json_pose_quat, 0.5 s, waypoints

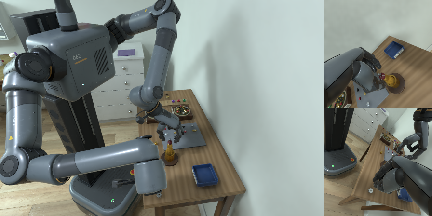R 510 -208 854, 0 0 -100, -40 92 0, 0, tips 17 43 122, 24 53 124, 6 49 124, -13 41 59. L 492 -21 891, 0 0 -100, -92 -40 0, 33, tips 17 -22 123, 26 -72 124, 6 -72 125, -13 -40 67. Base. Camera 709 -512 1441, -37 72 -59, 89 45 0
{"right": {"position": [0.510, -0.208, 0.854], "rotation": [0.000, -0.202, 0.979, -0.002], "gripper": 0.000, "thumb": [0.017, 0.043, 0.122], "index": [0.024, 0.053, 0.124], "middle": [0.006, 0.049, 0.124], "ring": [-0.013, 0.041, 0.059]}, "left": {"position": [0.492, -0.021, 0.891], "rotation": [0.000, -0.836, 0.548, 0.001], "gripper": 0.033, "thumb": [0.017, -0.022, 0.123], "index": [0.026, -0.072, 0.124], "middle": [0.006, -0.072, 0.125], "ring": [-0.013, -0.040, 0.067]}, "base": [0.000, 0.000, 0.000]}

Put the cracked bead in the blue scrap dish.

{"right": {"thumb": [0.019, 0.056, 0.117], "index": [0.023, 0.045, 0.121], "middle": [0.006, 0.043, 0.121], "ring": [-0.013, 0.043, 0.056]}, "left": {"position": [0.493, -0.021, 0.878], "rotation": [0.000, -0.836, 0.549, 0.000], "gripper": 0.031, "thumb": [0.017, -0.024, 0.123], "index": [0.026, -0.070, 0.124], "middle": [0.006, -0.068, 0.125], "ring": [-0.013, -0.040, 0.066]}}
